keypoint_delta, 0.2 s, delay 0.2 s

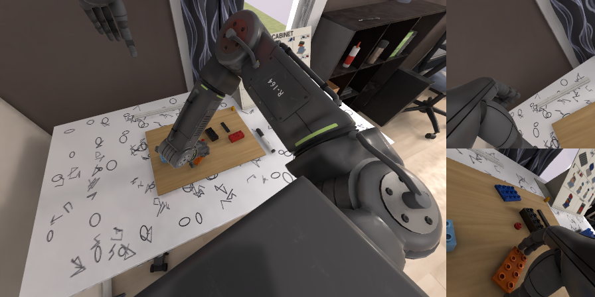R -97 544 343, 0 100 0, 43 0 90, 71, tips 12 -2 105, 20 81 105, 5 82 106, -8 34 55, -18 33 50. L -211 161 397, 0 100 0, 55 0 -84, 81, tips 13 10 103, 18 -89 104, 3 -90 105, -11 -90 102, -24 -88 86. Base. Head -33 55. Camera 1281, 0 82 58, 100 0 0

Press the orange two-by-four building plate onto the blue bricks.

R501502506490501503509500503t500500500i500501501m500500500r500500499l500500500 L500500500
